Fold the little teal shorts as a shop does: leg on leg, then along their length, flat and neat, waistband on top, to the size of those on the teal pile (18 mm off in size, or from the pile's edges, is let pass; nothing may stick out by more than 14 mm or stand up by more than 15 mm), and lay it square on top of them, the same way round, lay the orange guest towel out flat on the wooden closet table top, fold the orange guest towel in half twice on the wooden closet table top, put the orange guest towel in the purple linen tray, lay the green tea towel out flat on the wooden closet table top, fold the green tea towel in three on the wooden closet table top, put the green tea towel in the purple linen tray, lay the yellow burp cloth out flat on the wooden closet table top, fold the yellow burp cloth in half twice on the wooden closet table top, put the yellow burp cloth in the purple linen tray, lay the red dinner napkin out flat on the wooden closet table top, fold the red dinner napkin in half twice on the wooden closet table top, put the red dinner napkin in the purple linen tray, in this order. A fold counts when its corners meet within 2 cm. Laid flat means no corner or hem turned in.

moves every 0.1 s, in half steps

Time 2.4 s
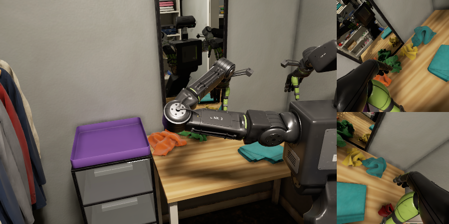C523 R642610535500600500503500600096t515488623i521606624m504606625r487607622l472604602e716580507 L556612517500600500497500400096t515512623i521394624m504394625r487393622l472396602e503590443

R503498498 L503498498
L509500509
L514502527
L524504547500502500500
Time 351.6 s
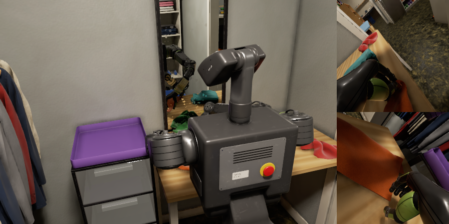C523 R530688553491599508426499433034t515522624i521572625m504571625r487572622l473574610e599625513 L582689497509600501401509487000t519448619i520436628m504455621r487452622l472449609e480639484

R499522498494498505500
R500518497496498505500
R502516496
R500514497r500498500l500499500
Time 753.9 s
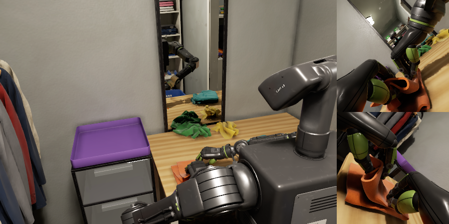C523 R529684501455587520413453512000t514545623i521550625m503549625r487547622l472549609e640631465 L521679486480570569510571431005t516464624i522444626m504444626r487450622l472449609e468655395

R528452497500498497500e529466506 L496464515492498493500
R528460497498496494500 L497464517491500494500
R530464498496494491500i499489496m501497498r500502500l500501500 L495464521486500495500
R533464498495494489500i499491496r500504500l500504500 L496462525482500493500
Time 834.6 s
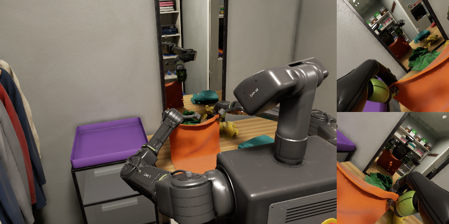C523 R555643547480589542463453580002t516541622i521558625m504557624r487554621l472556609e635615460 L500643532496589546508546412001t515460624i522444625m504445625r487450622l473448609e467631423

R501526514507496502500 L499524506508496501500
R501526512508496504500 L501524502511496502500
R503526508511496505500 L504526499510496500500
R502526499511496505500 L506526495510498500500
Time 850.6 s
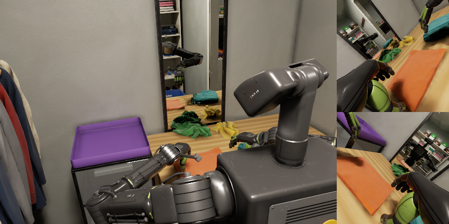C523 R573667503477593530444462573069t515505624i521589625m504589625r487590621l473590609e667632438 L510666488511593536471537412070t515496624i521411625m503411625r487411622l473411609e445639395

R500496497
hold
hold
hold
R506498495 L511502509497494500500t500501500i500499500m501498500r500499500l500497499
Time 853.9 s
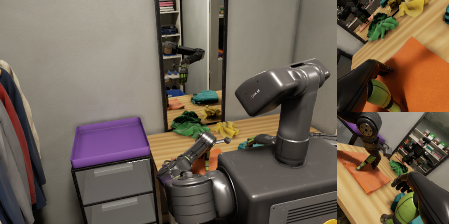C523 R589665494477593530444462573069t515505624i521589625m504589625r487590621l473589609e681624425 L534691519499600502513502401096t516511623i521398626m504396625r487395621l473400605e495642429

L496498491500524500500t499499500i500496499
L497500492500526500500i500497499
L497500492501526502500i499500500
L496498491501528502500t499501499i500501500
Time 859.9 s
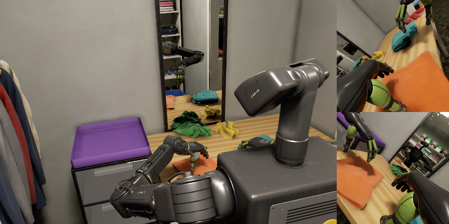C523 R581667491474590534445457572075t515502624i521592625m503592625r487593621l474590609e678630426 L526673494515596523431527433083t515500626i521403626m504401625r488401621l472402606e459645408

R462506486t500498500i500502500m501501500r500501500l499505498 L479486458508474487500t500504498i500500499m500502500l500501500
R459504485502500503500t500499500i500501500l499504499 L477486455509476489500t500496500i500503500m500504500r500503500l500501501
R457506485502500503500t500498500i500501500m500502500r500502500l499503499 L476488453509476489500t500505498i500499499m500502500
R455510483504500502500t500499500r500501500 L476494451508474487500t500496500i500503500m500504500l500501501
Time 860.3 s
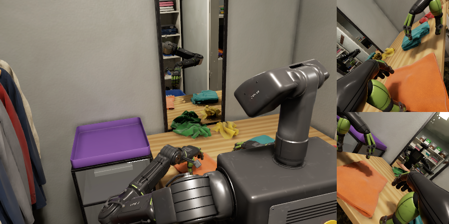C523 R572669488473589536446455571078t515500624i521593625m504593625r487594621l472595607e673635430 L521670485519593532447537424078t515499625i521406626m504405625r488405621l472403606e452650395

R461508484504500502500i500501500r500501500 L480496455506478488500t500489500i500506500m500505500
R469504485 L483498463504484492500t500499500i500501500m500501500
R480502490501500502500 L489498478504490495500t500506499i500497499m500498500
L496500491
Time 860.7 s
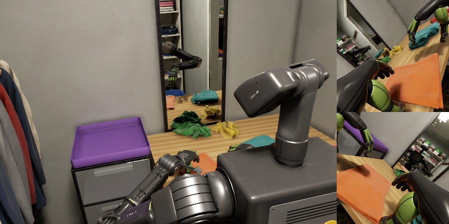C523 R566670486471588537447453570079t515500624i521594625m504594625r487594621l472595607e668641432 L518670478520590538458543420076t515498625i521407625m504407625r488405621l472404607e450654384

Li500498500
hold
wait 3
R502498499
hold
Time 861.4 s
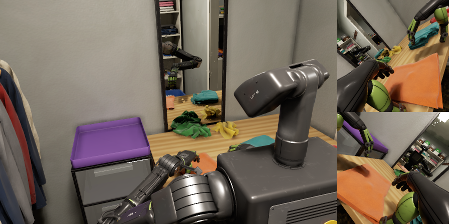C523 R566670486471588537447453570079t515500624i521594625m504594625r487594621l472595607e668641431 L518670478520590538458543420080t515500625i521406626m504406625r488405621l472404607e450654384

hold
R500500497t500499500m500501500r500501500l500501500 L500500497500498500500t500501500i500499500m500499500
R503510498500498500500i500501500 L507510490500492500500
R508522497500496500500t500497500i500503500m500503500r500503500l500502499 L518522477501486502500t500503500i500498500m500498500r500498500l500498499
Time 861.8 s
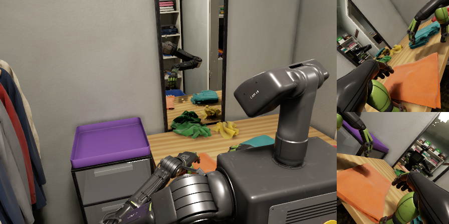C523 R567672486471588537446453570081t515499624i521595625m504595625r487595622l472595607e668641431 L519672477519591538461542418082t515501624i521405626m504405625r488405621l472404607e451655383

R515536497499492498500t500498500 L528536467503476500500t500502500
R518544497499490498500t500497500i500503500m500503500r500503500l500504498 L535544460503468500500t500503500i500497500m500497500r500497500l500497499
R518546497500490500500 L537548458503466500500
R516546498500490500500t500497500i500503500m500503500r500503500l500504498 L534544462504466499500t500503500i500497500m500496500r500497500l500497498
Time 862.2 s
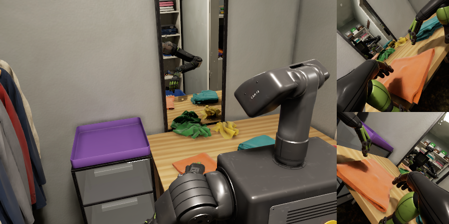C523 R570681485469589534441454566088t515495624i521598625m504598625r487598622l473596606e671642427 L526681469510590543480544413088t515505624i521401626m504402625r488402621l472401605e464669375

R512540499499490498500 L531542468504464499500l500498499
R510536500499490498500t500497500i500503500m500503500r500503500l499505498 L524540472503464500500t500503500i500497500m500497500r500496500l500497499
R507530500499490498500 L519536479503466500500l500499500
R506528498499490498500m500502500r500502500 L515530484503468500500m500498500l500499500e575526467
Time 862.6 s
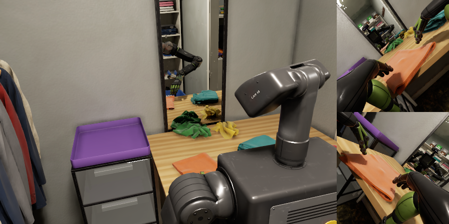C523 R572689486468589531435455562095t514492624i521602625m504601625r487602622l472601604e672642426 L530690464499589546503546411095t515508624i521398625m504399625r488398621l473399604e483681364

R502524499500492500500 L510526490503474500500e556514479
R500524500500496500500 L502524496501484502500
R496522498 L499522498500492500500
R496518498 L499518498
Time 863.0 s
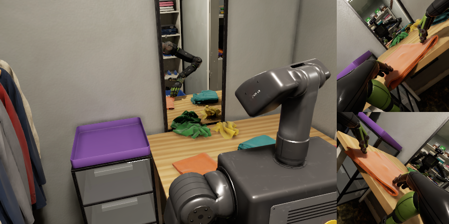C523 R572695486467589530434455560095t515492624i521602625m504602625r487602622l472601604e671643426 L531695464493588547513547413095t515508624i521398625m504398625r488398621l473400605e491683361

R498514497 L499514498
R499512498 L497512500
R498506497 L496510501504502502500
R497504492501504502500 L493508498508504501500
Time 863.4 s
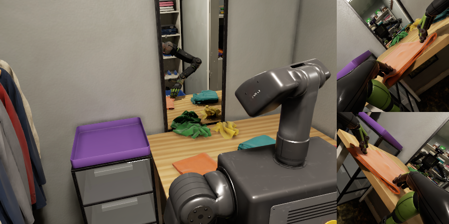C523 R572697485467589531434455560096t515492624i521602625m504602625r487602622l472601604e670645425 L531697464493587548512549414096t515508624i521398625m504398625r488398621l473400605e491683359

R493506488506506505500 L490508497511506502500
R490508483510506510500 L486508495513508501500
R490508483512506513500 L486508495514508499500
R491510484515508514500m501499501e484558437 L486508495516506501500
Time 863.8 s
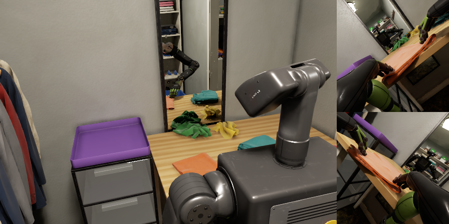C523 R570698483461584539441445559096t515492624i521603625m504603625r487602622l472601604e669654416 L529699464496582557507558418096t515508624i521397625m504397625r488398621l473400605e487681355

R489510485514508512500e478556437 L488508497514506502500i499501500
R489508485513508511500i499499501 L488506497513506501500m499501501
R489506485513506511500 L488506497514508499500
R491508484511506509500m500498500 L488508497514508499500i500502500m499502501
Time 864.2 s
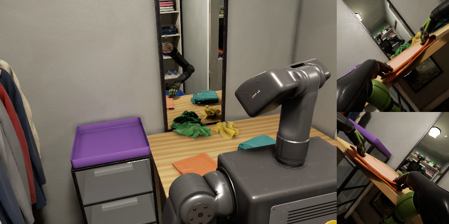C523 R568700480457576548449435556096t515492624i520603625m504603626r487602622l472601604e664665402 L526700463498575566502566425096t515508624i521397625m504397626r488398621l473400605e485680350

R491506487510508510500i500498501 L487506499514506499500m500503500
R491506487511508509500t500501500m500501500r500497500l500498501 L490504500514506499500t500499500m501500500r500503500l499500500
R489506488513508511500t500505501i501497501m500499500r500495500l500496502 L488504501514508499500t500495501i500504501m500501500r500506500l500503501
R489506488513508511500t500502500i501499500m500497500r500498500l500499501 L488504501514508499500t500498500i500503501m500503500r500502500l499500500
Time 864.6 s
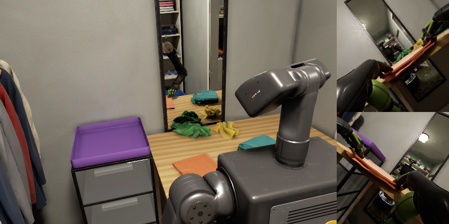C523 R566701478454568557458427553092t515495625i521601626m504602625r487599622l472599605e652675385 L524701464502567574498574433092t515505625i521399625m504398625r488402621l473404606e485680346

R490504490511508509500t500503501i501501500m500499500r500498500l500499501 L488504501514506499500t500495501i500505501m500502500r500504500l500502501
R492504489511508509500t500508501i500498500m500498500 L490506503514506499500t500500499i500502500m500504500r500499500l499497499
R493506490513508508500t500501500m500497500r501500500 L490506503514506499500t500495501i500503501m500501500r500503500l500501500
R490506490512508506500t500500499i500500499m500496500r500499500l500499500e402512440 L491506504513508498500t500500499i500502500m500504500r500500501l500499499e466492515
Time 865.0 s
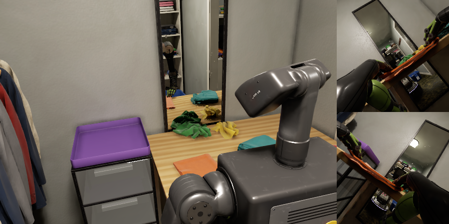C523 R565702476454559566466419548085t515499625i520598627m504599625r488598622l472598605e633681369 L522702464506559580495581441087t515502625i521401626m504400625r488403621l473405607e483679346

R490506490510508507500i500501499 L491504504512508499500t500495501i500504501m500502500r500504500l500502501
R492504489509506506500i501502499m500497500l500499500 L491502501510508497500t500501499i500503500m500504500r499500500l499497499
R494502492506506505500i501502499m500498500 L493500500506506498500t500495500m500502500r500503500l499499500
R496502495504504502500i501504499m499500500r500498500l500499501 L494500502504504499500t500502499m500502500r500499500l499497499
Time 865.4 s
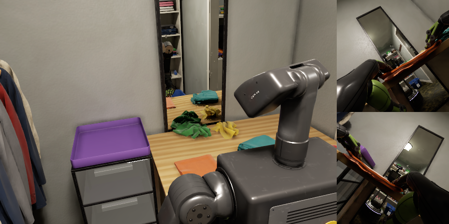C523 R563702473454553571472415545085t515497624i521597627m504598625r487597622l472597606e617681361 L521702464511553584493584447082t515499625i521403625m504402625r487405622l472404607e476677349

Rt500505501i500504499m500499500 Lm500502500
R501500502500500500500t500501500i500503499r501500500l500500501 Lt500504500r500498500
Ri500500499r500501500
Rt500498499 Lm499502500
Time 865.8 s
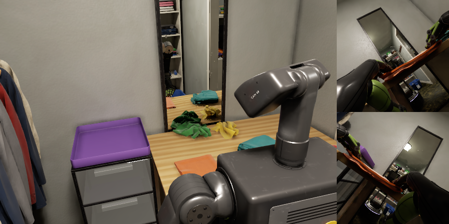C523 R563702473455553572471415544084t515498625i521598627m504598625r488597622l472595607e616681360 L520702465511553584493585448085t515503625i521403625m504402625r487403622l472403606e474676350

Ri500501499
Rt500499500i500502499l500502499 Li500502500m499503501
R500498503t500503500i500500499r500499500l500501500e506500501 L501498502t500497500m500502500r500505500l500504502
R498496504t500509501i500503499m500498500e511500505 L501494502t500485501i500508501m500505500
R498492504t500505500m500495500r500495500l500496502e512502506 L501492504t500491500i500505500m500510500l500504502
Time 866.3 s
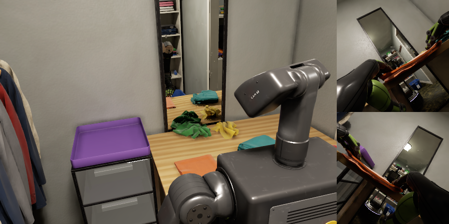C523 R563701474455553572471415545078t515503625i521596627m504596625r487596622l473596607e617681361 L521701465511553584493585448074t515495625i521406626m504406625r487407622l472406608e474676350

R498488507t500504500i500496498m500490500r500495500l500497501e510502507 L501488509t500498499i500505500m500505500r500505500l501504502
R496484508t500510500m500488500r500488500l500491502e509502509 L501484509t500494499i500510500m500512500r500512500l501511501
R494484509i500495498m500488500r500488500l500492501e509502509 L501482509t500498500i500511500m500510500
R496486508t500510500i501492499m500488500r500488500l500486501e509502509 L501484509t500489500i500511500m500512500r500512500l500511500
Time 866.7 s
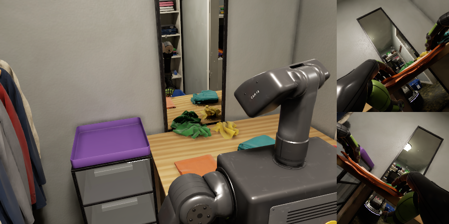C523 R562699475455553572471415545060t515512625i521591625m504583625r487583622l473585609e619682363 L521698466511553584493585448058t515490625i521417626m504418625r487419622l473418609e476677350

R498486507t500508500i500488500m500490500r500495500l500494500e509502509 L501484509t500490500i500510500m500505500r500505500l499505500
R498484507t500509500i500487500m500488500r500489500l500489500e509502509 L503484508t500490500i500512500m500511500r500507500l499506500
R498484507t500509500i500488500m500495500r500495500l500495500e509502509 L502484506t500491500i500506500m500505500r500505500l500505500
R498484507t500510500i500488500m500494500r500488500l500489500e509502509 L502484506t500490500i500506500m500512500r500511500l500507500
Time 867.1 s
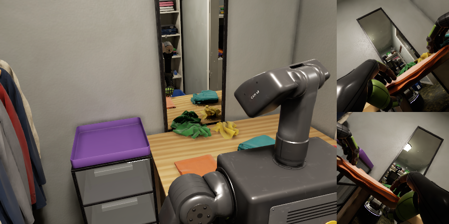C523 R561696477455553572471415545036t515522625i521575625m504572626r487573622l473574609e621682364 L521695468511553584493585447035t515478625i521428626m504427625r487427622l473425609e477677350

R496486505t500504500i500488500m500494500r500495500l500495500e509500509 L500486507t500495500i500506500m500506500r500505500l500506500
R496488505t500509500i500488500m500489500r500489500l500490500e508500507 L502488506t500492500i500506500m500508500r500508500l500508500
R499490506t500505500i500495500m500494500r500495500l500495500e505500506 L501488504t500491498i500507499m500502499r500506500l500508500
R501492504t500505500i500495500m500494500r500495500l500495500e506502505 L501490502t500496500i500506500m500505500l500504500
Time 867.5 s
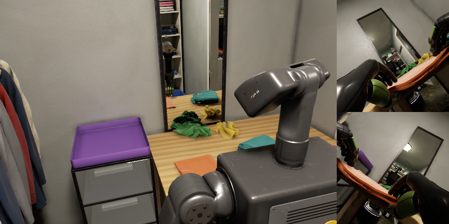C523 R561693478455553572471415545017t515531625i521563625m504563626r487563622l473565609e622682366 L521693469511553584493585448017t515468624i521436625m504435625r487436622l472435609e478678350

R498492501t500505500i500495500m500494500r500494500l500495500e505502504 L501492502t500497500i500505500m500505500r500506500l500505500
Rt500506500l500495500e503500500 Li500505500r500506500l500505500
Rt500503499i500499499m500499499r500493500l500493500 Lt500496500i500505500m500505500l500505500
Rt501509497i500495498m500497498r500493500l500493500 Lt500495500m500504500l500503500
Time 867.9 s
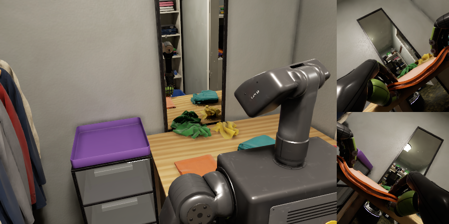C523 R560693478455553572471415545008t515536624i521559625m504558625r487556622l472558609e623682367 L521692469511553584493585447010t515467625i521442626m504441626r487443622l472440609e479678349

Rt501514495i500492498m500495498 Lt500492498i500504499m500502499r500505500l500505500
R501498502t501516494i500490497m500494498 Lt502480493i499511496m501506498r500506500l500506500
L501498502t503469486i499517493m501509496l500506500
R500498500 Lt504466483i499518492m501510496
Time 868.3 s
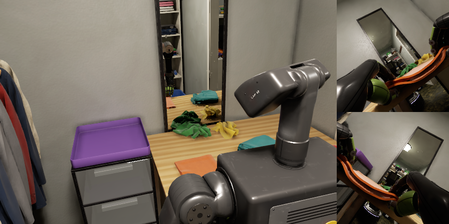C523 R560692478455553572471415544002t515539623i522556625m504556625r487552622l472554609e623682367 L521692469511553584493585447003t516463624i521445625m505444625r487448622l472446609e479678349

Rt501515495
Lr500501500
R501498502499500498500 L502498503m500510495r500502500l500501500
R501494502496500498500 L502494503496500501500i495518492
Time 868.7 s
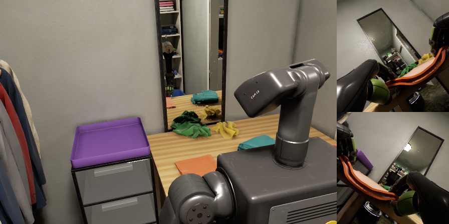C523 R560692478455554571471416545002t516539624i522557625m504557625r487552622l472554609e624682367 L521692469511553584493585447003t518462624i525445625m505443625r487450622l472448609e479678349

R501488504496500498500r500499500l500499500 L501490504494500502500
R501484504496500498500 L499484506494500502500t501469485i493516493
R500480507495500496500 L499480506494500499500t501475489i492512495m500509496l500501500e522506493
R500474507495500496500 L499472506496500501500t500483494i494510497m499506498e496500505
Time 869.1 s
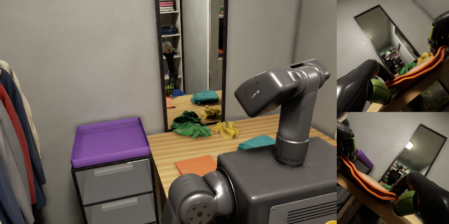C523 R560689479456557569469418548002t516539624i522557625m504557625r487551622l472553609e632682372 L521688470511557581493582443002t515461624i521444626m505444625r487450622l472449609e484680347

R500470507496500498500 L499466508496500501500t502485495i500510496e459490522
R499472506496500498500 L496468508496500501500i499511496e446484532
R498476504496500498500 L498476507496500501500t502483494r500501500e456484527
R497484502 L499484506e474490519
